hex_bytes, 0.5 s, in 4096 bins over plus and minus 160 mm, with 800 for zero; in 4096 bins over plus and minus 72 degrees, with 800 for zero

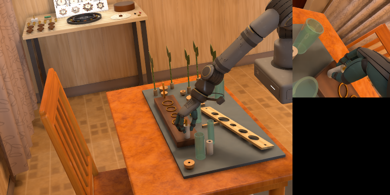R 64 769 1303, -6 100 4, -92 -4 -38, 16, tips 15 25 104, 18 53 105, 3 54 105. Base. Camera 845, -5 43 90, 99 11 0

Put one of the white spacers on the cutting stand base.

8008008008008008007607F373D8047FF8C08047FF8B3803800800800
